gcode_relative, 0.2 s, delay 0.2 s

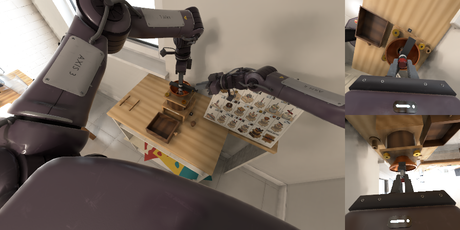R 623 65 258, 15 81 -57, -98 18 0, 10. L 639 163 263, 0 0 -100, 98 19 0, 25. Base. Head 20 56. Camera 125 24 713, 52 19 -83, 34 -94 0

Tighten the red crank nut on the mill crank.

T2 G91 G1 X0.0 Y0.2 Z-0.1 A0.3 B0.2 C-23.6 S9.7
